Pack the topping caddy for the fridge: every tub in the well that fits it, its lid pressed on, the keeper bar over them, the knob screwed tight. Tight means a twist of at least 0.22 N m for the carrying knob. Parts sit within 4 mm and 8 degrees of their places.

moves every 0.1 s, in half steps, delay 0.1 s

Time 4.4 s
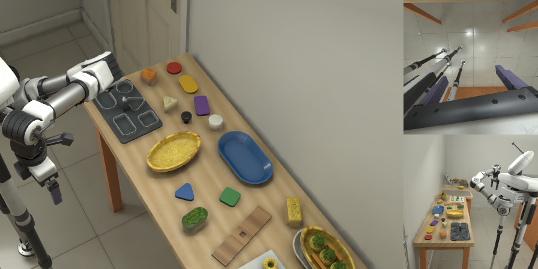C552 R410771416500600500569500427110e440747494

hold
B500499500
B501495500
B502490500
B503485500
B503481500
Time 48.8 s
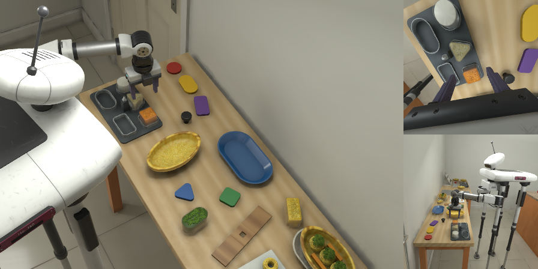C552 R463826543499600501592500540073e375770518

R564496418498530501500
R563496417498532501500
R561498417499532498504
R557498413499532498500
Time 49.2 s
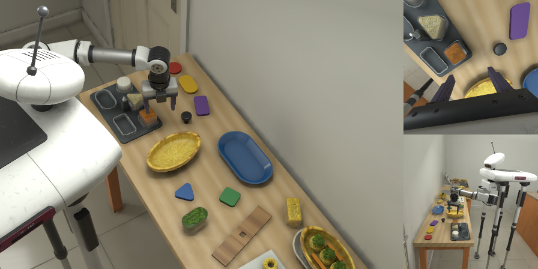C552 R477825525500600501598500518080e386768525

R552498409500532500500
R552502407500532500500
R551504405498532501500
R545502399498532501500
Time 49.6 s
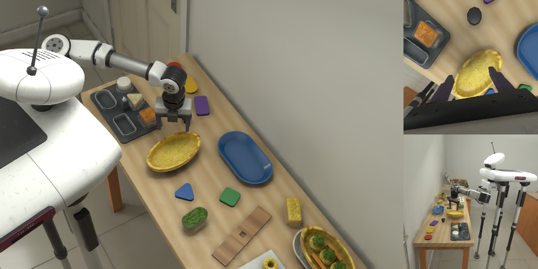C552 R489825505500600501600500493080e401766531

R537500396499532498505
R534500398499534498500
R531502397498534501500
R528508396498534501500
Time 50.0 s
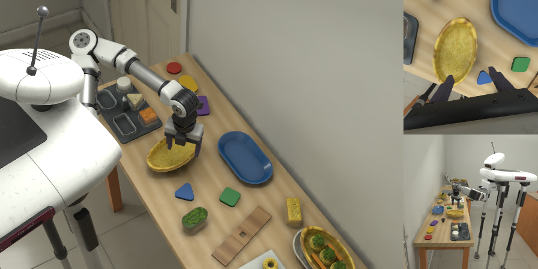C552 R497825482500600501595500468080e421764535

R526514397500532500505
R524516396499532498497
R520516393497534499500
R518514393498534501500e626512466
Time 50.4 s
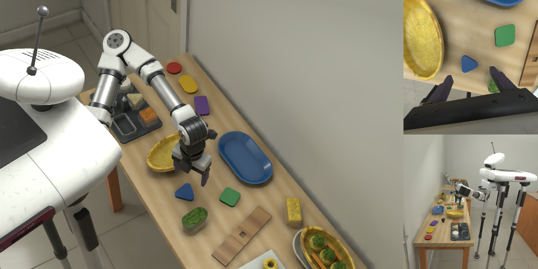C552 R503828459500600501584501446085e447761532

R517516395500532500507e629530458
R514536408500528500500
R512558427499522498500
R505568457497514499500
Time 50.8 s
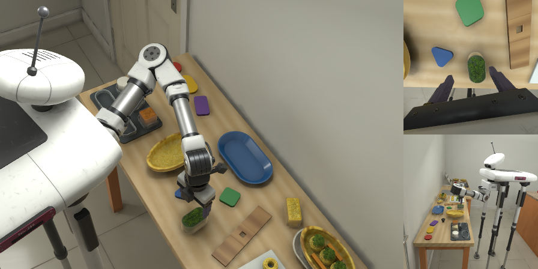C552 R506835438500600501569501428082e474765523

R498566483
R496548497
R500530500
R501514502
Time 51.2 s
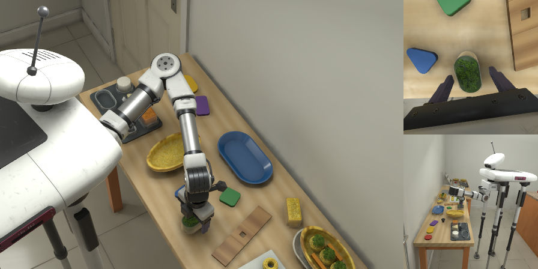C552 R506847434500600500566500425082e482771519

hold
R500500500
hold
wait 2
R502498504500504500490
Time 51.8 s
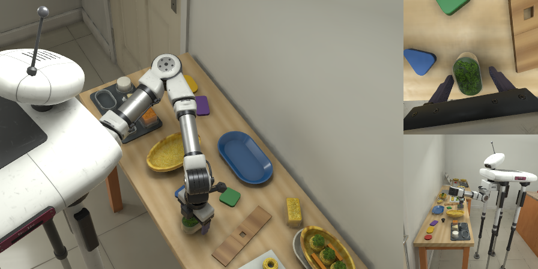C552 R506848434500600500567500425082e483772519

R504494507500506500480
R502492508500504500500
R501494506500504500500
R502498504
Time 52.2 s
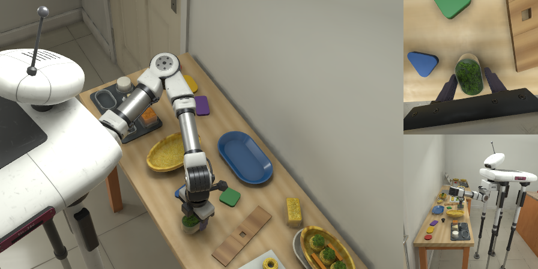C552 R507847435500600500564500423062e481772520

hold
hold
R500500500500500500478
hold
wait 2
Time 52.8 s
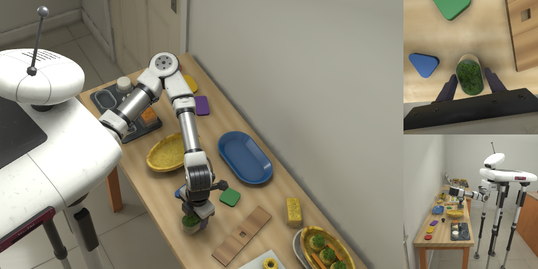C552 R507847436500600500563500423062e481771521

hold
hold
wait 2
R500490500
R501478502
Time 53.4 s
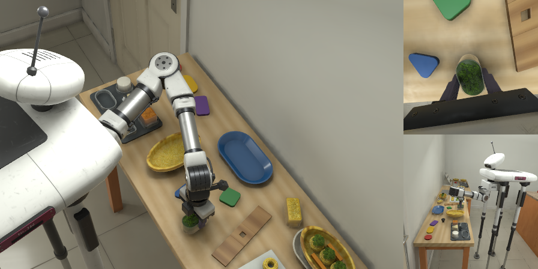C552 R507847436500600500563500423049e481772521

R501462502
R499446503500498500500
R498428505
R496420513501494502500
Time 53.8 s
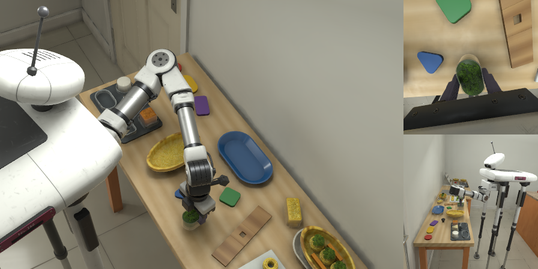C552 R507839436500600500564500423049e479768521

R492426538500488500500
R489440562500480500500
R485464581500474500500
R483484591501470502500
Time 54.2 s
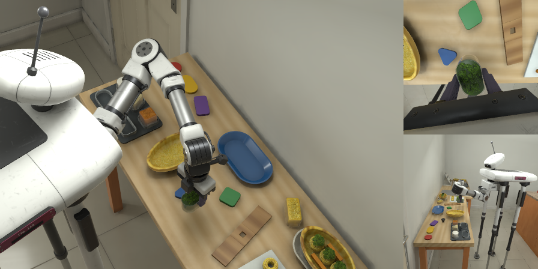C552 R505823444500600500570500429049e467762526

R481494595501470502500
R476498595502470499500
R478498594502470499500
R482496592500470500500
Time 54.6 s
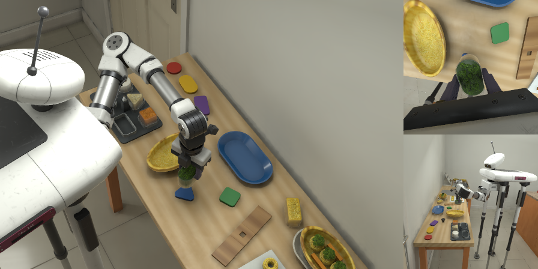C552 R501821464500600500585500447049e444765534

R476494590500470500500
R465496590500470500500
R458494590503470501500
R456494590503470501500
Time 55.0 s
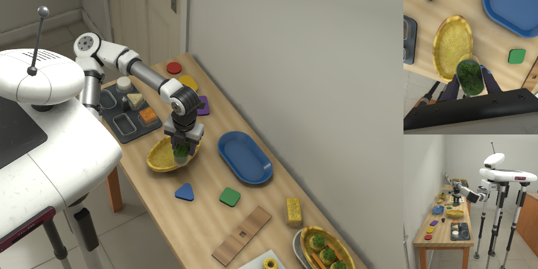C552 R495820485500600500595500467049e421769536

R450496588501472502500
R447500585500472500500
R441500583500472500500
R438498581500472500500
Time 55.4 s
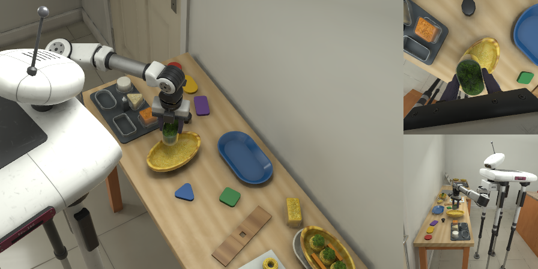C552 R484820504500600500599500489049e399773532

R434498578501474502500
R432500574501476502500e420490453
R431500568500476500500e425472444
R430500562502476499500
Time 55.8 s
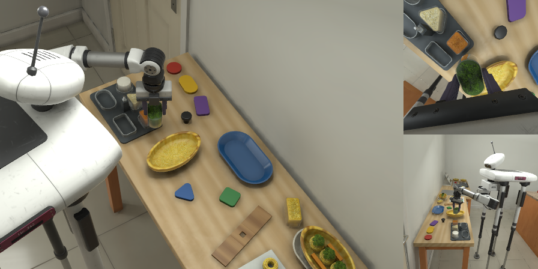C552 R470820521500600500600500509049e381775524

R430500560502476499500
R429502558501476502500
R427502559501476502500
R427504559500478500500
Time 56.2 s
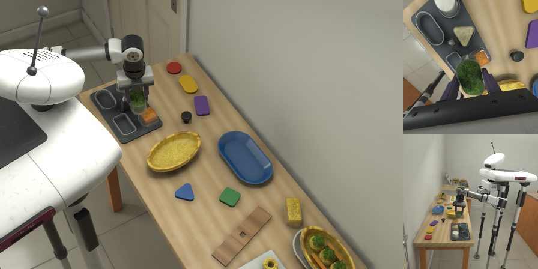C552 R454820534500600500596500527049e367775513

R424504563500478500500
R423504566501476502500
R420504563501476502500
R421510558500478500500
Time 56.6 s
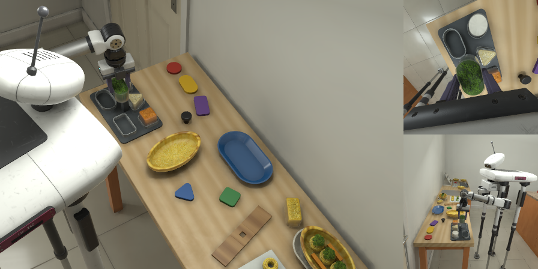C552 R438821548500600500590500544049e360778505

R441536543500484500500
R463562528501490502500
R484564513
R496554502
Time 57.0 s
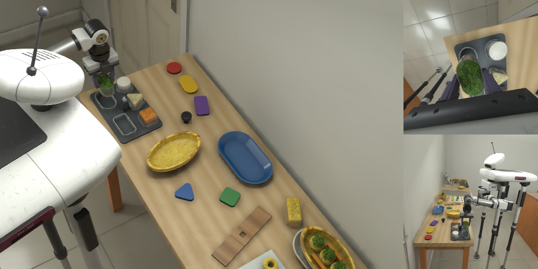C552 R424829558500600500584500555049e356783501

R501540497502500499500
R502526499
R500512500
hold
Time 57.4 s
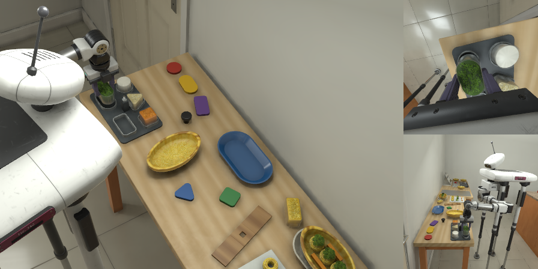C552 R424838558500600501583500555049e355787500

hold
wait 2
R500500500
R501502497
R498502496
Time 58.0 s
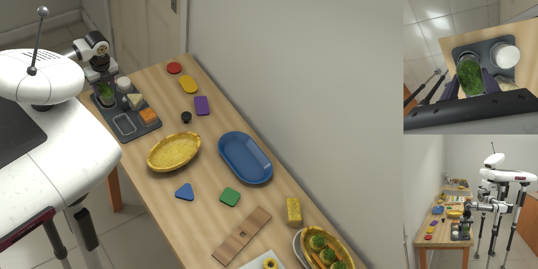C552 R424839558500600501583500555049e355788500

R497504499
R497504499
R500504500
R500504500
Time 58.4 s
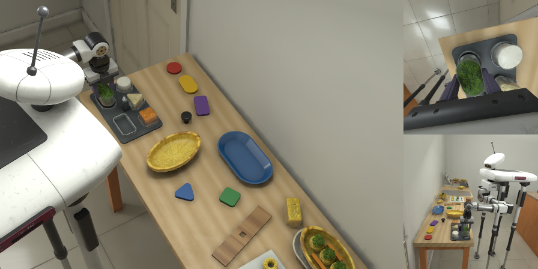C552 R423840558500600501583500555049e354788500

R502506499
R502506499
R500504500
R500504500
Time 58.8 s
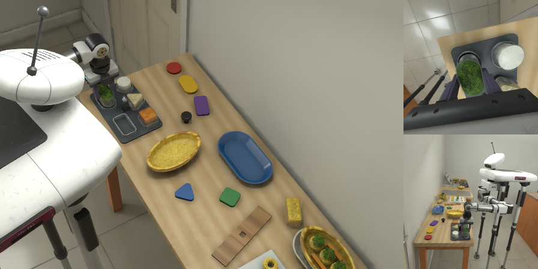C552 R424841558500600501583500555049e354789500

R500504500
R500504500
R499506498
R500506500
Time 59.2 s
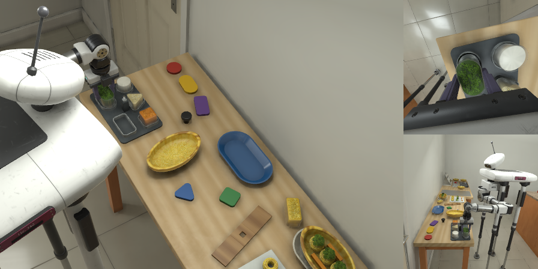C552 R424842558500600501583500555049e354789500

R500506500
R502506499
R500506500
R500504500
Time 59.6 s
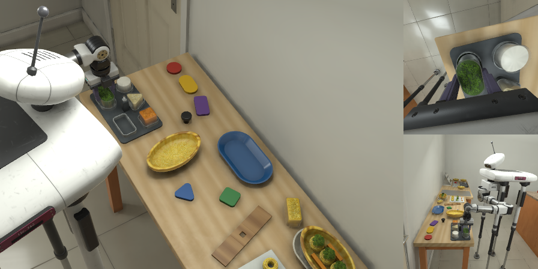C552 R424844558500600501583500555049e354790500

R500504500
hold
R500502500
hold
R499502498
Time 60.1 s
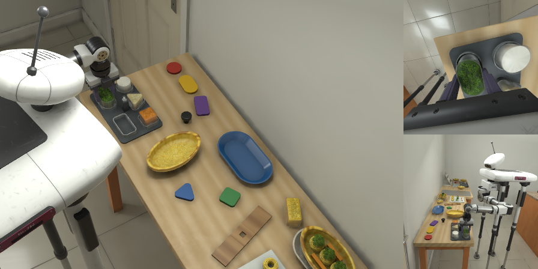C552 R424845558500600500583500555049e354791500

hold
R500504500
R498506501
hold
R500500500500500500500
hold
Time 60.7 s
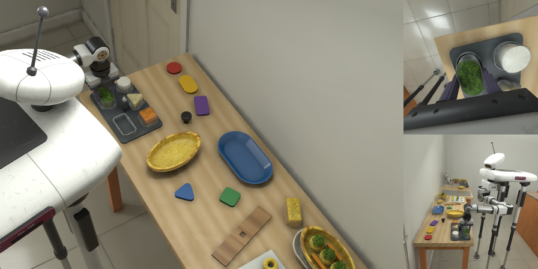C552 R424845558500600500583500555049e354791500

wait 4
R500500500500500500514
R500500500500500500513
hold
hold
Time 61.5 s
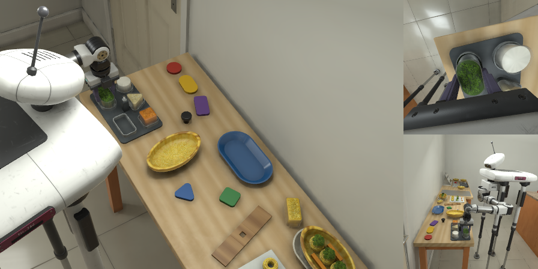C552 R424845558500600500583500555049e354791500

hold
hold
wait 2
R501490502
R501476502
